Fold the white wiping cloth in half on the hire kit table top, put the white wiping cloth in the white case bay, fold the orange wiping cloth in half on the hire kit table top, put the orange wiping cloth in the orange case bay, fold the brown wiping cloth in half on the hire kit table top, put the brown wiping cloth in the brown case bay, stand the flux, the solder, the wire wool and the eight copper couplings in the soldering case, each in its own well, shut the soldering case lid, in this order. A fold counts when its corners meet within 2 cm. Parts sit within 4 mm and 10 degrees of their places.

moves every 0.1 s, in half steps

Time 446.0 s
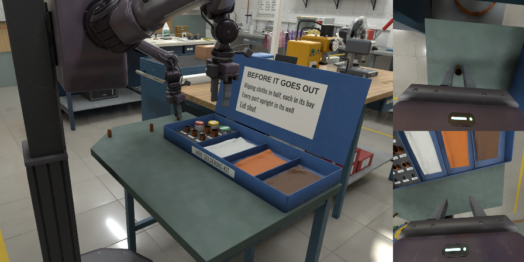C522 R521573488499600500549500413053e519484416 L482637633513599510560500420022e409530613

hold
L499498497500500500497
hold
L499498497501500498497
hold
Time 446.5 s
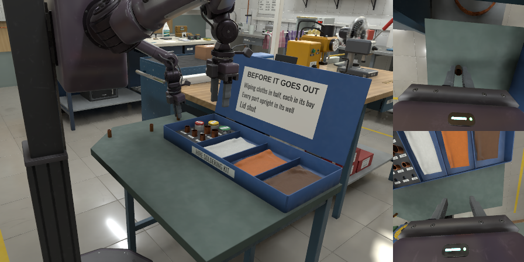C522 R521573488499600500549500413053e519484416 L482637633514599510560500420016e409530613

hold
hold
hold
L498490499
L498480499
L498470499500498500500
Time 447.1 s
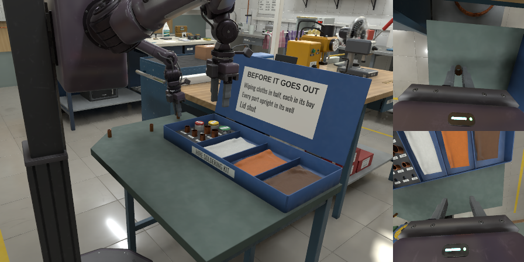C522 R521573488499600500549500413053e519484416 L482634633514598510560500420016e408529613

L496460498
L498446495
L500438491
L502448487499500502500
L502464481
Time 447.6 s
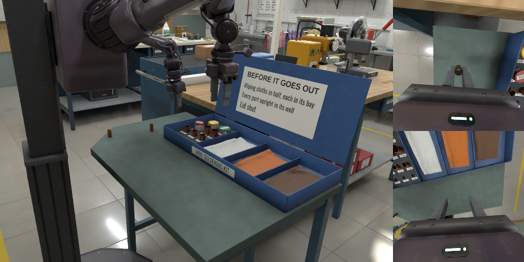C522 R521573488499600500549500413053e519484416 L482621632513599510560500420016e404525614

L506480468
L508490455
L510494441e513498500
L515494427e521498499
L518496416
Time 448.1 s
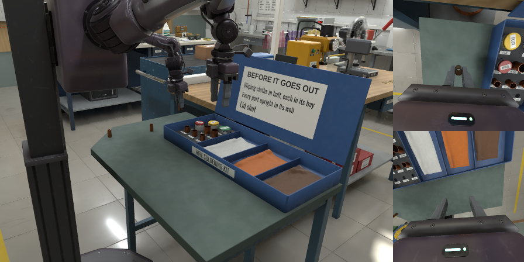C522 R521573488499600500549500413053e519484416 L486618617513599510560500420016e406524614

L518498405
L520498401
L522498398
L523498396e557510487
L523496396e563508483
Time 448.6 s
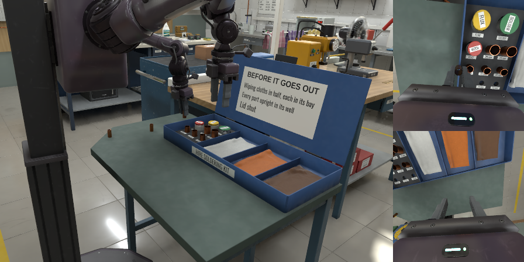C522 R521573488499600500549500413053e519484416 L492618589513599510560500420016e417527612

L523494396e566512478
L522496398e568514473
L519498407
L516500415
L514498423e557504467
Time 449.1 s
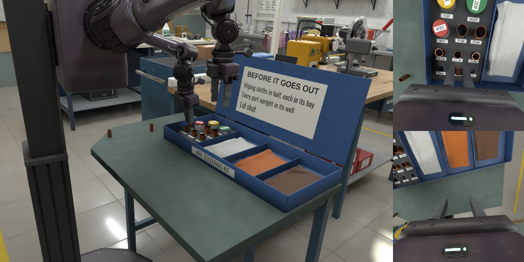C522 R521573488499600500549500413053e519484416 L498618563513599510560500420016e435531605

L511498434e554488470
L508500451e540490477
L505506465e526502482
L502520477e519512483
L501534483
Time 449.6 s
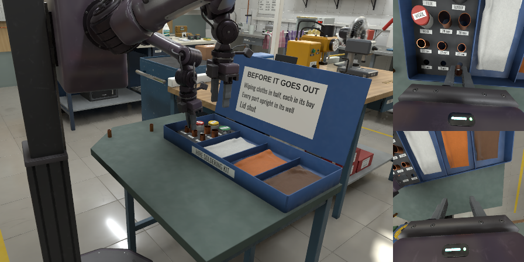C522 R521573487499600500549501413053e519484416 L500621552513599510560501420016e445530598

L500534491
L499528497
L498524499
L498522499e498518495
L498516499e495520496
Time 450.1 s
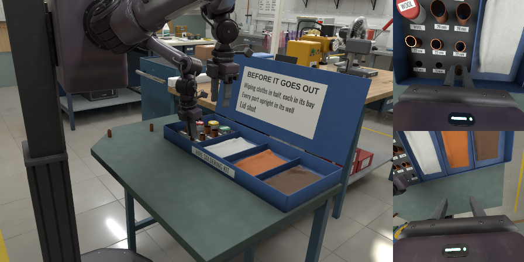C522 R521573487499600500549501413053e519484416 L501629551513599510560501420016e445535596

L498508499e499510497
L498502499
hold
hold
hold
L497500501
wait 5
L497498501
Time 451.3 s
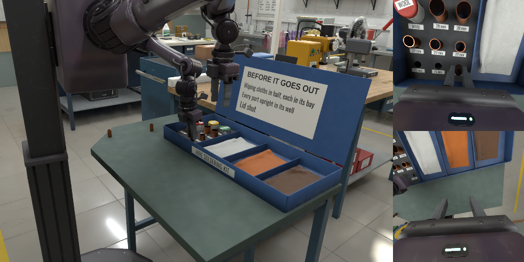C522 R521573487499600500549501413053e519484416 L501630551513599510560500420016e445537596

L496500503
hold
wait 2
L496498498
L495498496
L495502496
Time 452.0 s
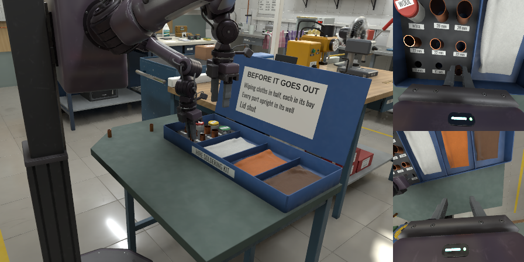C522 R521573487499600500549501413053e519484416 L501630551513599510560500420016e445537596

L496504498
L497504501
L497506501
L497506501
L498506499
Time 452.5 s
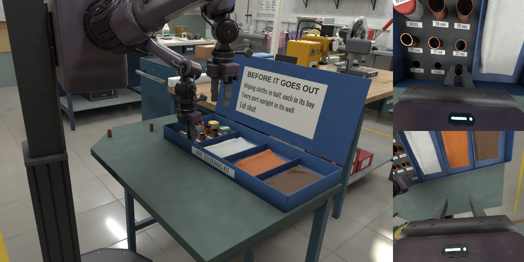C522 R521573487499600500549501413053e519484416 L500632551513599510560500420016e445538596

L498506499
L496506500
L496506500
L497506501
L498506499
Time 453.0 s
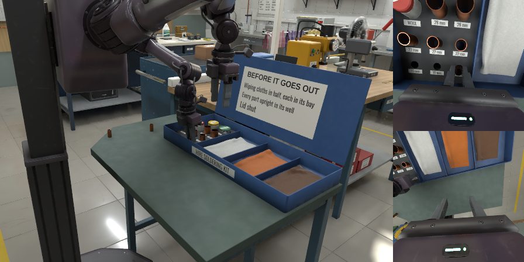C522 R521573487499600500549501413053e519484416 L500634551513599510560500420016e445539595

L498506499
L498504499
L497504501
L497506501
L497506501
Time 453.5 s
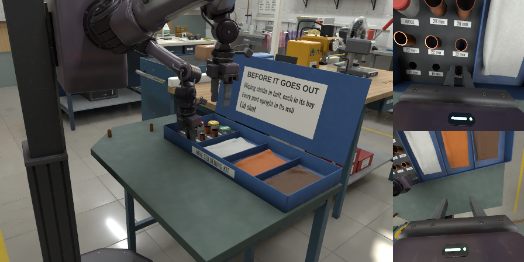C522 R521573487499600500549501413053e519484416 L500635551513599510560500420016e445539595

L497498501
hold
hold
hold
hold
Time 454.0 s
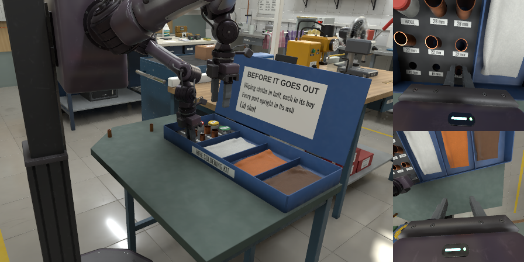C522 R521573487499600500549501413053e519484416 L500635551513599510560500420016e444539595

hold
L498498499500500500507
hold
hold
hold
hold
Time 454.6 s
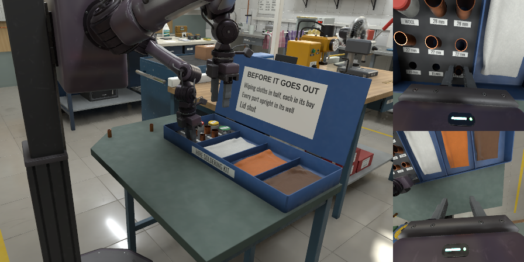C522 R521573487499600500549501413053e519484416 L500635551513599510560500420023e445539595

hold
hold
L497500501
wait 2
L498498499
L498494499
L498486499
L497478501
L497474501
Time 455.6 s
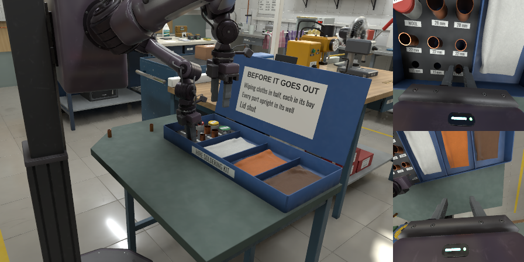C522 R521573487499600500549501413053e519484416 L500632551513599510560500420023e444538596

L497470501
L498464499
L497462501
L494462504
L480462515
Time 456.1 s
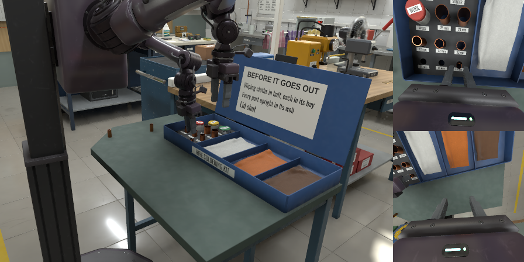C522 R521573487499600500549501413053e519484416 L499622551513599510560500420023e444535597

L467466528500500500513e476466528
L451478543e456470537
L439488553e436482543
L432496561e420488544
L429500566e411488540
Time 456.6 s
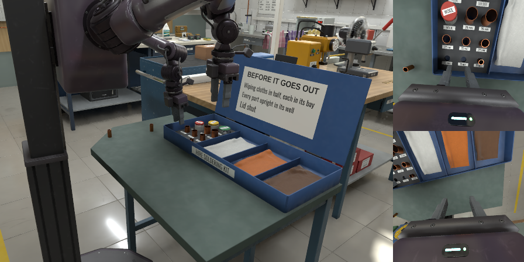C522 R521573488499600500549501413053e519484416 L484618565513599510560500420036e429528608

L425502566e404484534
L424500563501500498500
L427500561
L428502559
L437500554
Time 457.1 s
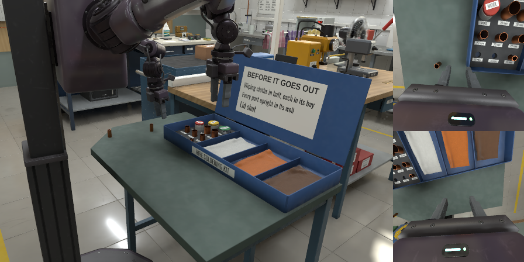C522 R521573488499600500549501413053e519484416 L464619582514598510560500420036e400524614

L445500547
L455500539
L463502531
L473512525
L481522517
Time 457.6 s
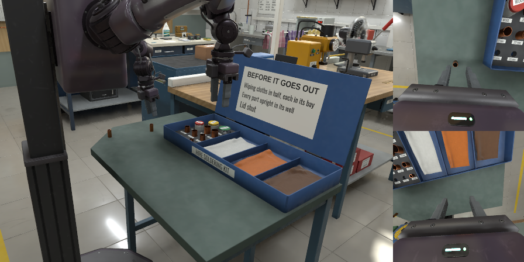C522 R521573488499600500549500413053e519484416 L454621592514598510560500420036e382521613

L486524511
L491520505
L496510500
hold
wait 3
L501498498
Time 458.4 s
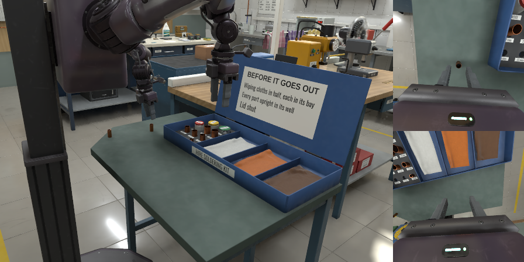C522 R521573488499600500549500413053e519484416 L453624593514598510560500420036e381522612

L502498496
hold
hold
hold
L501506498
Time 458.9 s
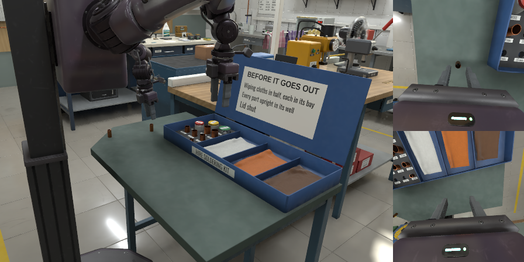C522 R521573488499600500549500413053e519484416 L453624593514598510560500420036e381522612

L502514501
L500520500
L500524500
L500524500
L498520499
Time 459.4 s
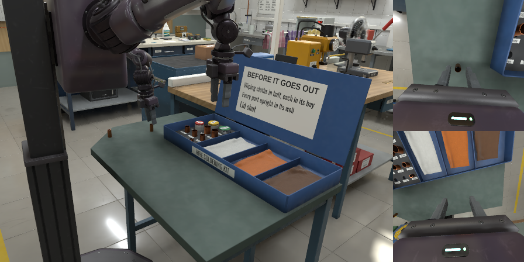C522 R521573488499600500549500413053e519484416 L454631593514598510560500420036e384524613

L499518497
L499518497
L498516499
L499514497
L501510498
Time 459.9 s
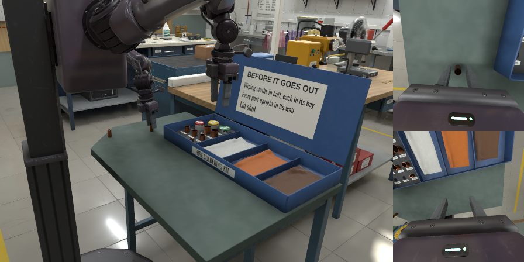C522 R521573488499600500549500413053e519484416 L454636593514599510560500420036e386526613

L500506500
hold
hold
hold
L499498497502500501497
L499498497502500501496
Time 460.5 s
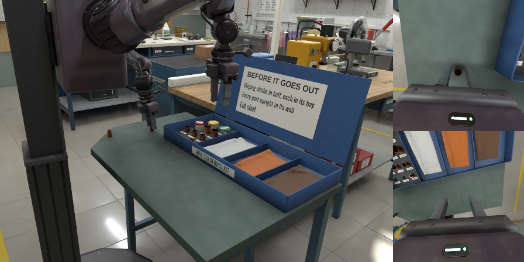C522 R521573488499600500549500413053e519484416 L454636593513598511560501420036e386526613

L501498498500500500508
hold
L498498499
L498498499500500500497
hold
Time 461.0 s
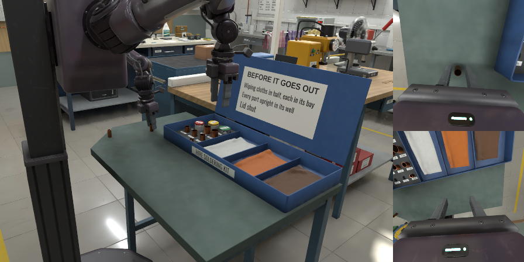C522 R521573488499600500549500413053e519484416 L454636593513599511560500420034e386526613

hold
hold
hold
L498498499501500498497
hold
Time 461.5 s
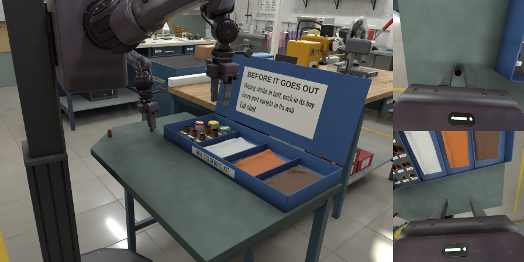C522 R521573488499600500549500413053e519484416 L454636593514598511560500420026e386526613

L499500497500500500497
L499500497e512494503
L498498499500500500497e511496501
hold
L497500496500500500497
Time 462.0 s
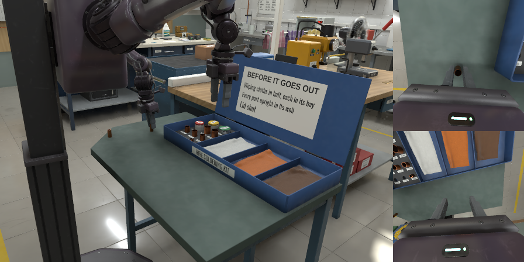C522 R521573488499600500549500413053e519484416 L454636593514598511560500420017e387525613

hold
L498498499500500500497
hold
hold
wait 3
L499492497
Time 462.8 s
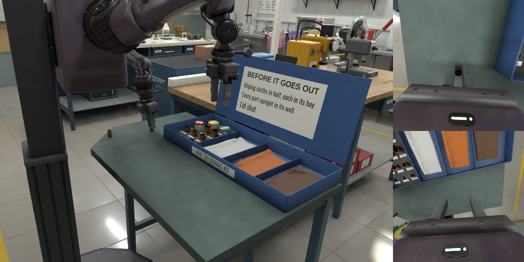C522 R521573488499600500549500413053e519484416 L454636593514598511560500420016e387525613

L499484497
L499472497500502500500
L499460497
L503448495
L503442493
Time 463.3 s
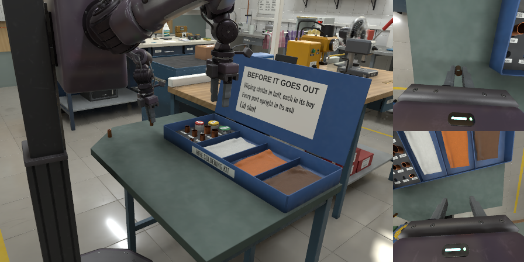C522 R521573488499600500549500413053e519484416 L454627593514598510560500420016e384523613

L510450489
L516464485
L531478472
L544490459
L562494449
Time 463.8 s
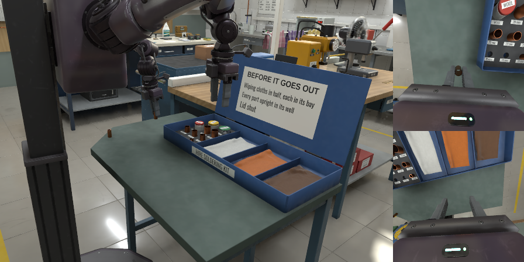C522 R521573488499600500549500413053e519484416 L461619587514598510560500420016e391523614

L572492441e614514498
L578492433e621512491
L579492431e620512479
L575494434
L565498442
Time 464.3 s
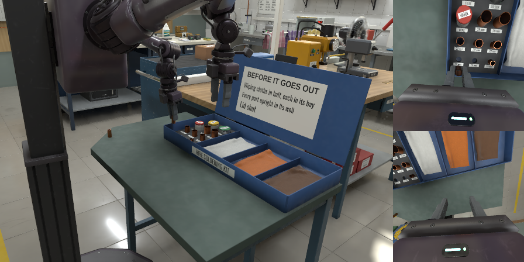C522 R521573488499600500549500413053e519484416 L483617570514598511560500420016e422527611

L547502456
L532504469
L520518481
L515532487
L507536494
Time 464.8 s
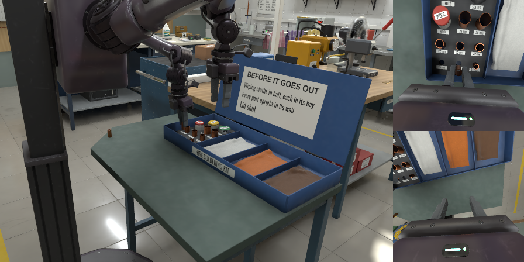C522 R521573487499600500549500413053e519484416 L492621562513599510560500420016e434531605

L501532498
L498528499
L498524499
L497516501
L497508501
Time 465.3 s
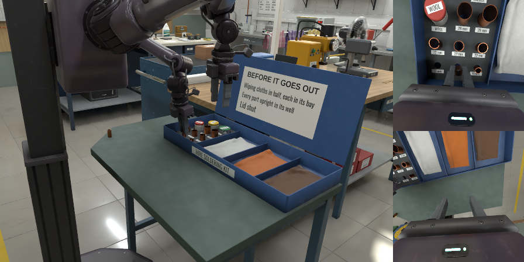C522 R521573488499600500549500413053e519484416 L493629562514599510560500420016e434534604

L497504501
hold
hold
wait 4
L497498501
hold
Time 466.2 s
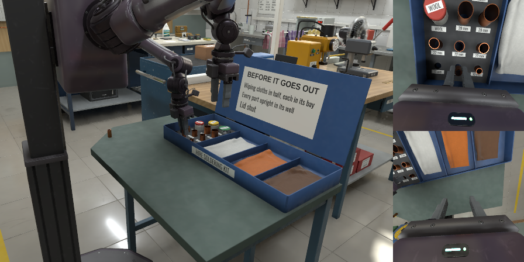C522 R521573488499600500549501413053e519484416 L492630562514598510560500420016e434535604

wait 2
L497500501
L496500503
L496502505
L497504501
L498506499e505498498
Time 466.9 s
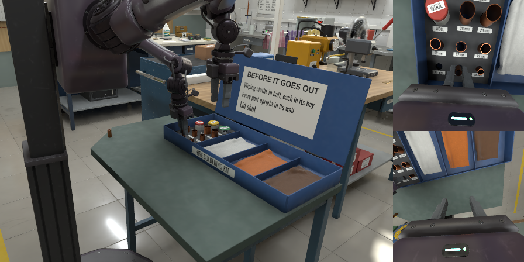C522 R521573488499600500549500413053e519484416 L492630563514599510560500420016e433535604

L498506499
L498506499
L496506498
L496506500
L497506501
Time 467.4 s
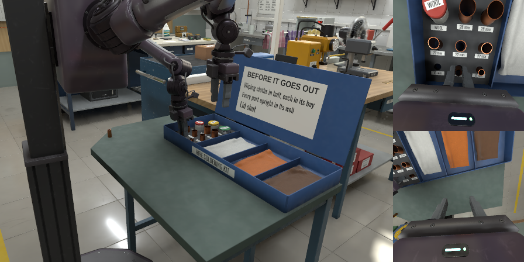C522 R521573487499600500549501413053e519484416 L492632562514598510560500420016e434535604

L497506501
L497506501
L497506501
L497506501
L497506501
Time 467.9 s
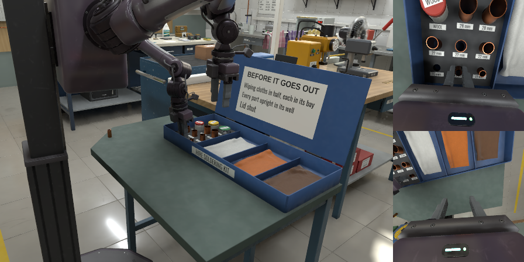C522 R521573487499600500549501413053e519484416 L492634562514599510560500420016e433536604

L496506503
L496504503
L497498501
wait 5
L497498501500500500507
hold
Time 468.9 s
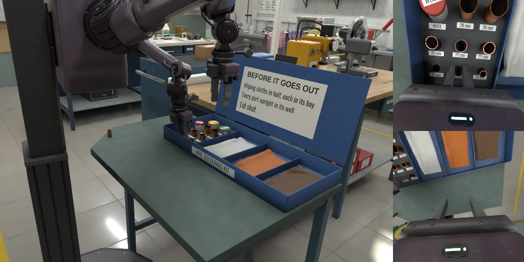C522 R521573487499600500549501413053e519484416 L492635562514599510560500420016e433536604

hold
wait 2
L498500499
hold
hold
L498492499
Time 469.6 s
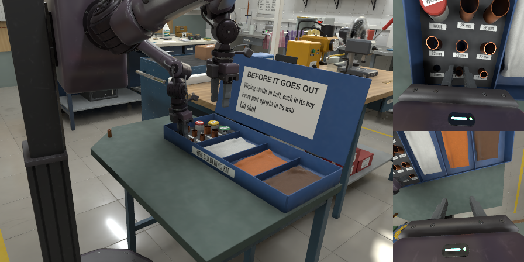C522 R521573488499600500549501413053e519484416 L492635563514599510560500420023e433536604

L498486499
L500478500
L500470500
L499464497
L496462498502500501500
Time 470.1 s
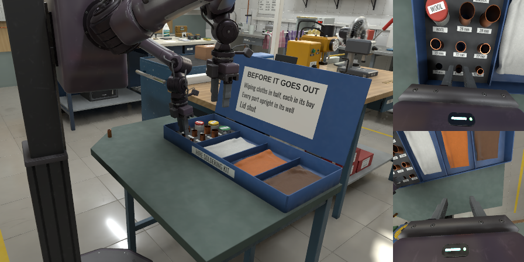C522 R521573488499600500549501413053e519484416 L492628562514599510560500420023e433534605

L491458500
L486456502
L463466507
L439478513
L421488518e438484528
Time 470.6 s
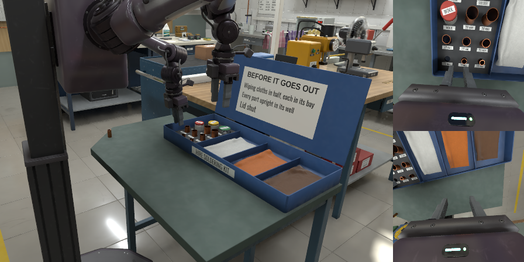C522 R521573487499600500549501413053e519484416 L484619564514598511560501420023e427530609

L414496519500500500513
L412500518499500502500
L413504516496500505500
L414504514495498506500
L413504512495498506500
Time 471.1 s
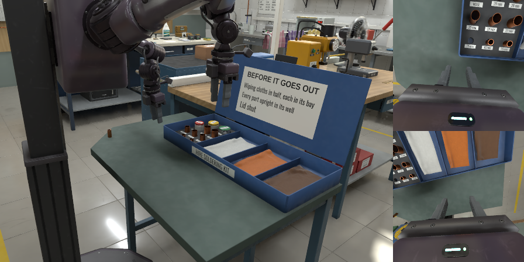C522 R521573488499600500549501413053e519484416 L461619569511599509560500420036e404527614

L413506512495500506500
L413508512497500507500
L411510506497500505500
L408510503496500505500
L404514501496500505500
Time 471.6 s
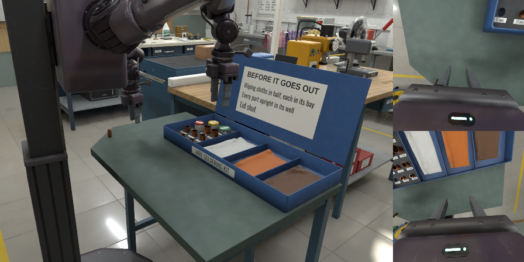C522 R521573488499600500549501413053e519484416 L436622571506600505560500420036e379522612

L404516501498500504500
L411516500498500504500
L423516499
L440516500499500502500
L457516502e466484477
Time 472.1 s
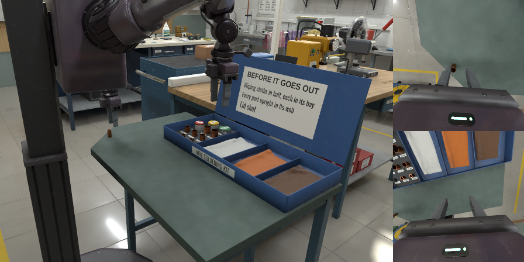C522 R521573488499600500549500413053e519484416 L414626572503600503560501420036e358512602

L473512501
L484508501
L489504499
hold
hold
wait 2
